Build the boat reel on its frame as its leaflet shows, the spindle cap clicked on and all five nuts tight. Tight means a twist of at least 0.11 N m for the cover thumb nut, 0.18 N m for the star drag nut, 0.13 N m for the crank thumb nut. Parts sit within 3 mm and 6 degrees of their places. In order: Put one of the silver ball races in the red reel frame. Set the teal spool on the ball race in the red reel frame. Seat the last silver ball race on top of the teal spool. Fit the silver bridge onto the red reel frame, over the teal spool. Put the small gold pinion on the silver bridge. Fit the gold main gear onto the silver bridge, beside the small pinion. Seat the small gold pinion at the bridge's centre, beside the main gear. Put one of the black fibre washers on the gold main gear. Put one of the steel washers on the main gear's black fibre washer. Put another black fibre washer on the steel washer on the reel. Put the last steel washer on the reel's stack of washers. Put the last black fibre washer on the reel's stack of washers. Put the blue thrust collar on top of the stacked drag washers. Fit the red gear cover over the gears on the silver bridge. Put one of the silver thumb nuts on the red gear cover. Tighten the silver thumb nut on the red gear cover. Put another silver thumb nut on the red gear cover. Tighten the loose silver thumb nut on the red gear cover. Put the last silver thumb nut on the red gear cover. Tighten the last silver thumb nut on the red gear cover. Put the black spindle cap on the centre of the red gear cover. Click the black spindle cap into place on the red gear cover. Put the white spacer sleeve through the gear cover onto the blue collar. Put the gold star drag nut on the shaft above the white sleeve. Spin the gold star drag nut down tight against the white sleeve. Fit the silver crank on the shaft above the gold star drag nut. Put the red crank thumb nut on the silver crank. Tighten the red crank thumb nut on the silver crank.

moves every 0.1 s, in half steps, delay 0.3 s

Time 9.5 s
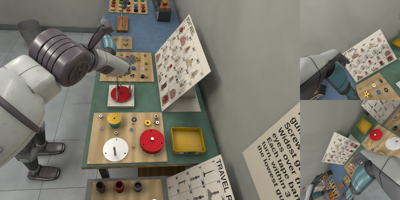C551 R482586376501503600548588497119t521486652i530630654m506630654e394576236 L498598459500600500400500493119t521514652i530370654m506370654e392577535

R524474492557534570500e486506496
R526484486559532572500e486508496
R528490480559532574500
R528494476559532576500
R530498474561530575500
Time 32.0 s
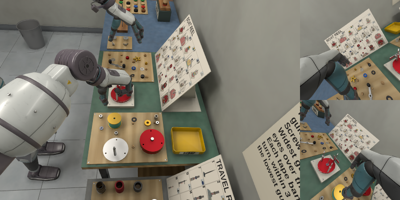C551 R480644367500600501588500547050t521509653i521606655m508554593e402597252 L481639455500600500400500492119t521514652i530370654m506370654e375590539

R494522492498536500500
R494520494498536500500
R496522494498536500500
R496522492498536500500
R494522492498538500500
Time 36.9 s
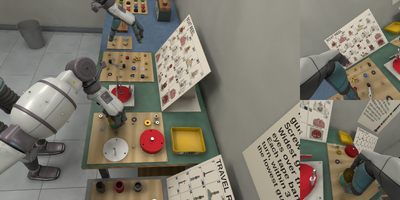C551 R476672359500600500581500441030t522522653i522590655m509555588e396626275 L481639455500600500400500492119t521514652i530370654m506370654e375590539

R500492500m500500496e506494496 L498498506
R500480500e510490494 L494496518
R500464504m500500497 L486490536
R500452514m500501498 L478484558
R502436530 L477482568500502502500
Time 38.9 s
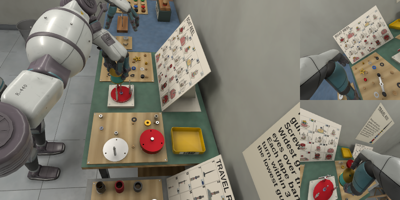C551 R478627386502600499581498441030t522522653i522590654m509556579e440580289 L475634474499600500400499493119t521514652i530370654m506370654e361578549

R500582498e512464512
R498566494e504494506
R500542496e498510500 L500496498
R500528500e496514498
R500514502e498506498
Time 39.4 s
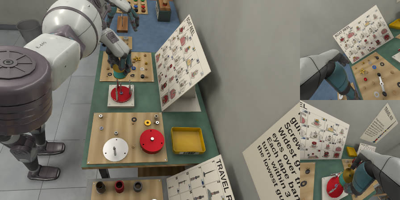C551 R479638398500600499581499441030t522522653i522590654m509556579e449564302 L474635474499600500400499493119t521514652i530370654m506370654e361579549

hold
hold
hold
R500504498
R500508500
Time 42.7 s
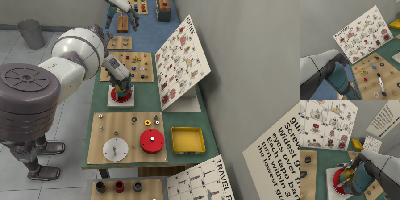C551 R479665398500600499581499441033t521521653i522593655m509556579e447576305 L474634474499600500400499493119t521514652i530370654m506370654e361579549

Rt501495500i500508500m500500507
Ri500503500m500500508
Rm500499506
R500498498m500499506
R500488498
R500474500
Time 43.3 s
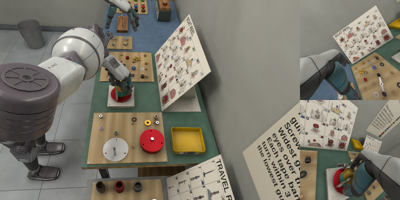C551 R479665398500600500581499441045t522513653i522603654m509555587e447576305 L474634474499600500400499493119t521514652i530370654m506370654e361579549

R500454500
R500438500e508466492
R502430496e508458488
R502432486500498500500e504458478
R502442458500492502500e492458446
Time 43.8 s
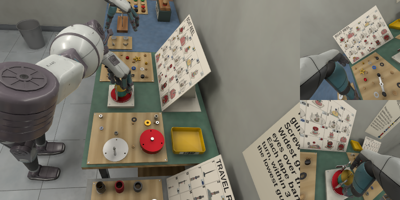C551 R479660397500600500581499441044t522513653i522602654m509554593e447574303 L474634474499600500400499493119t521514652i530370654m506370654e361579549

R505450430500484502500e479454414
R507454414500480500500e469452398
R505458414500480500500e461456400
R503464426500484502500e463464414
R504472444500488502500e467472434
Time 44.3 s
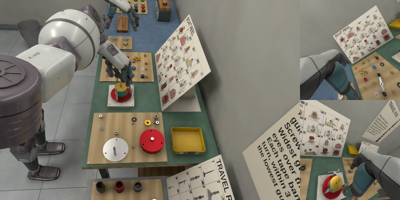C551 R479643389500600500584499446044t522513653i522602654m509554593e446562292 L474635474499600500400499494119t521514652i530370654m506370654e361578549

R504484464500492500500e478484456
R504486478500496500500
R502496490500498500500
hold
R500500500
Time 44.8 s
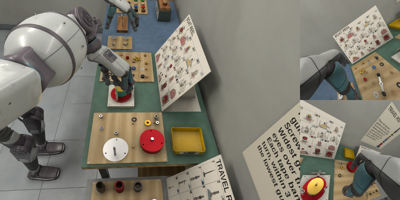C551 R480634372500600500591500458044t522513653i522602654m509554593e437554272 L474634474499600500400499494119t521514652i530370654m506370654e361579549

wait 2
Rt500498501i500504501
Rt500489501i500513501
Rt500480500i500522499
Rt500478498i500522497
Rt500483497
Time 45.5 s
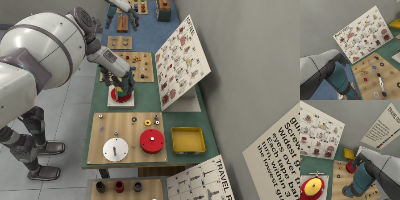C551 R481634371500600500591500459047t522512654i521605655m509554593e437553270 L474634474499600500400499493119t521514652i530370654m506370654e361579549

Rt500491498
Ri500502500
hold
hold
Rt500503501
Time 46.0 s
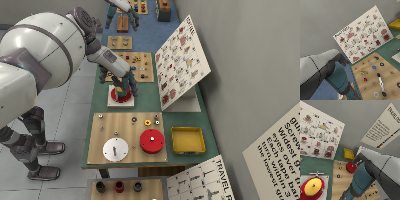C551 R481634371500600500591500459084t521487652i521629653m509554593e437553270 L474634474499600500400499493119t521514652i530370654m506370654e361579549

R496508496t500510501i500496501
R490520490500502500500t500513502i500493502
R480542480500504500500t500513501i500491502
R470560472500506500500t500511500i500490501e486528484
R464574466500506500500t500511500i500489500e482534482
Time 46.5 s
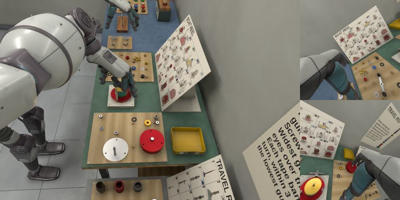C551 R480635370500600500591500459078t522492653i521627654m509554593e436553270 L474634474499600500400499493119t521514652i530370654m506370654e361579549

R462580462500506500500t500510499i500490499e478538480
R458584460500508502500t500510495i500491499e474542478
R458584460500508500500t501511488i500490497e474542480
R462580462500506500500t502511483i500490492e476540482
R464574466500506500500i502490486e478536484
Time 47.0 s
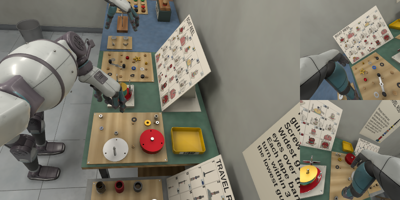C551 R472653362500600500589500454052t522510653i521610654m509554593e432561266 L474634474499600500400499493119t521514652i530370654m506370654e361579549

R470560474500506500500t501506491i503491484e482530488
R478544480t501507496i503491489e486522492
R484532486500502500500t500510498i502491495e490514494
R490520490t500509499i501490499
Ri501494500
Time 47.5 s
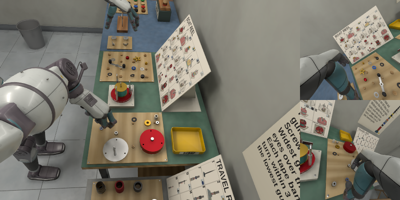C551 R462671354500600500586500449029t524524635i524593638m509554593e426571262 L474634474499600500400499493119t521514652i530370654m506370654e361578549

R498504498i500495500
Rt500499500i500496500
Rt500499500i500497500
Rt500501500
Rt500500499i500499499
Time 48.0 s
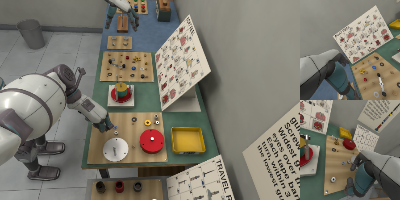C551 R461675352500600500586500449013t524534633i526582636m509554593e425573261 L474635474499600500400499493119t521514652i530370654m506370654e361578549

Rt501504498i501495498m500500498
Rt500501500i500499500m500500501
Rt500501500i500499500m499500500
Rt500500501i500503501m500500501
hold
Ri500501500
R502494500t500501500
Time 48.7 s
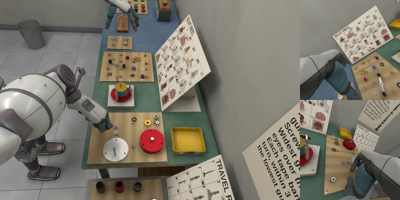C551 R461675352500600500586500449010t524536633i526578635m508554593e425573261 L474634474499600500400499493119t521514652i530370654m506370654e361578549

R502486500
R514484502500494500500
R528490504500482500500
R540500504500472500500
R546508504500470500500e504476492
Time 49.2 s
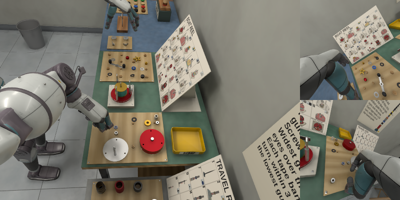C551 R461673352500600500586500449010t524537633i526580635m509554593e424573261 L474634474499600500400499493119t521514652i530370654m506370654e361578549

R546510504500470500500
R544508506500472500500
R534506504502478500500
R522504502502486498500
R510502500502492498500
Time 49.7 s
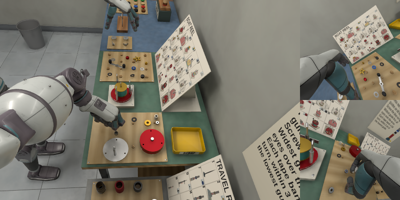C551 R472674353499600499596500472010t524537633i526580635m509554593e425568259 L474635474499600500400499493119t521514652i530370654m506370654e361579549

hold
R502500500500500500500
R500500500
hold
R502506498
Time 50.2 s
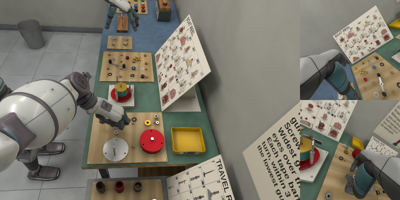C551 R476675354500600500598500481010t524537633i526580635m509554593e425567258 L474634474499600500400499493119t521514652i530370654m506370654e361579549

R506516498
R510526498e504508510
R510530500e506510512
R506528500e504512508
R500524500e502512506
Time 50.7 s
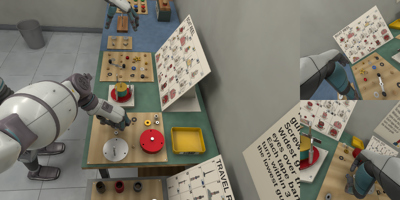C551 R476676353500600500598500481010t524537633i526580635m509554593e425568259 L474634474499600500400499493119t521514652i530370654m506370654e361579549

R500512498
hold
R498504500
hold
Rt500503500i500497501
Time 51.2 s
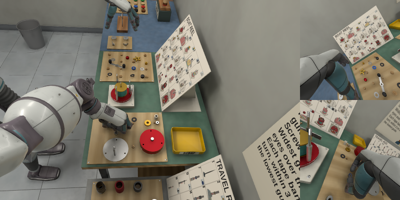C551 R478682353500600500598500481009t524537633i526579635m509554593e426570261 L475634474499600500400499493119t521514652i530370654m506370654e361578549

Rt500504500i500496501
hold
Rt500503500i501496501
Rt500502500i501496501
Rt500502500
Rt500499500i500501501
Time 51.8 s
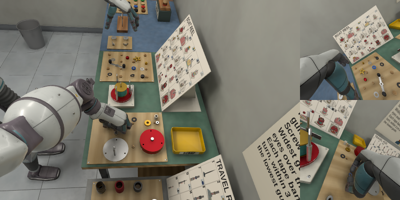C551 R478682353500600500598500480005t524540633i527576635m509554593e426570261 L474635474499600500400499493119t521514652i530370654m506370654e361579549

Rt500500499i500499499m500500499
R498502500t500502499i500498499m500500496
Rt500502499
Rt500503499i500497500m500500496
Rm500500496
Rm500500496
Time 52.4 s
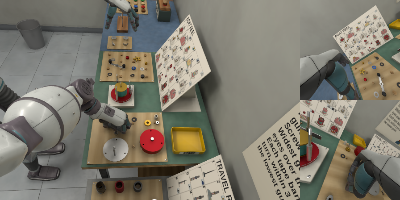C551 R478682353500600500598500481002t524541633i527573634m509554592e426570261 L474635474499600500400499493119t521514652i530370654m506370654e361579549

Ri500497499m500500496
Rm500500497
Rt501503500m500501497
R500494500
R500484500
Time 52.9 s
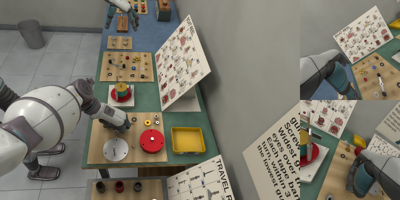C551 R478682353500600500598500481001t524542632i527572635m509554585e426570261 L474634474499600500400499493119t521514652i530370654m506370654e361579549

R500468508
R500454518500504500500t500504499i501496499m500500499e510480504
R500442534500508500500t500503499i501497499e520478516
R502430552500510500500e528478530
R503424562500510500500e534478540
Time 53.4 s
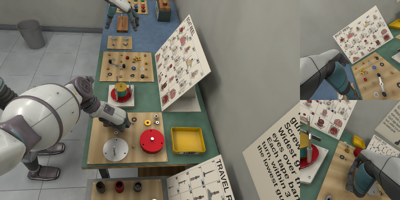C551 R478679354500600500598500481000t525543633i527571635m509555582e426569260 L474634474499600500400499493119t521514652i530370654m506370654e361579549

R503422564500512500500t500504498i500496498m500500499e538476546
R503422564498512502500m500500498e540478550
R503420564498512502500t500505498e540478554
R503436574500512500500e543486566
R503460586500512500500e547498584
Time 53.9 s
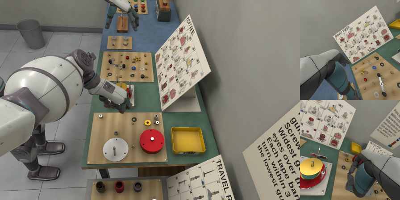C551 R478661366501600501596500472000t525543634i527571635m509555581e433563267 L474635474499600500400499493119t521514652i530370654m506370654e361579549

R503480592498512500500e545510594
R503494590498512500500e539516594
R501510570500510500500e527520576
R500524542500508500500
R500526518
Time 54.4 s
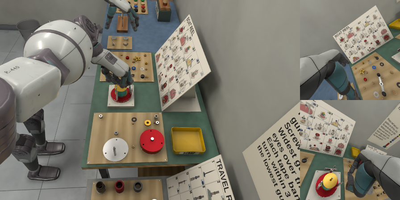C551 R479647387500600500592500461000t524543634i527571635m509555579e444561286 L474634474499600500400499493119t521514652i530370654m506370654e361579549

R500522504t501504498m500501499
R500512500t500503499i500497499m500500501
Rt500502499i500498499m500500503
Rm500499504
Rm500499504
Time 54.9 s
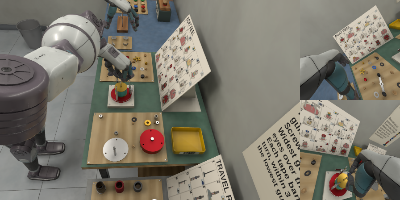C551 R479651397500600500590500456000t524543634i527571635m509555579e447566298 L474634474499600500400499494119t521514652i530370654m506370654e361579549

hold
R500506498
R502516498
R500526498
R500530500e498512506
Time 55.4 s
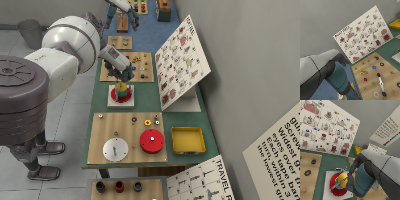C551 R479652397500600500590500456000t524543634i527571635m509554584e447566298 L474634474499600500400499493119t521514652i530370654m506370654e361579549

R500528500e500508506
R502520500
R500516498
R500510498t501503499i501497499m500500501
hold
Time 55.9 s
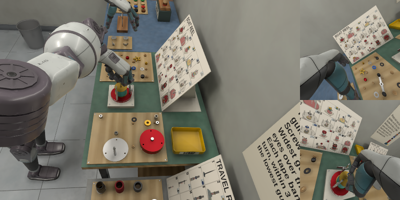C551 R479657397500600500590500456000t524543633i527571635m509554584e447568299 L474634474499600500400499493119t521514652i530370654m506370654e361578549

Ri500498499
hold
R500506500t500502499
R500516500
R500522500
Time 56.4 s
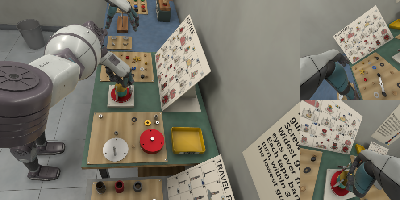C551 R479660397500600500590500456000t524543633i527571635m509554585e447570299 L475634474499600500400499493119t521514652i530370654m506370654e361579549

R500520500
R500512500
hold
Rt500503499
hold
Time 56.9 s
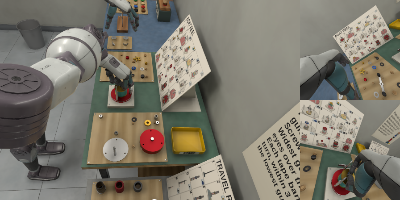C551 R479663397500600500590500456000t524543633i527571635m509554585e446572300 L474635474499600500400499493119t521514652i530370654m506370654e361579549

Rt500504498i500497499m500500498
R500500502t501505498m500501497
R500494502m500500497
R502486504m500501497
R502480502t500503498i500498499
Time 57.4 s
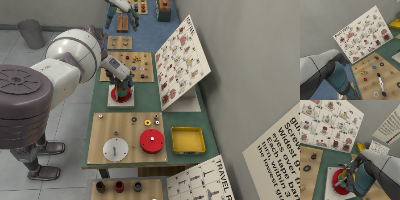C551 R479663397500600500590500456000t524543633i527570634m509554584e446572299 L474635474499600500400499493119t521514652i530370654m506370654e361579549

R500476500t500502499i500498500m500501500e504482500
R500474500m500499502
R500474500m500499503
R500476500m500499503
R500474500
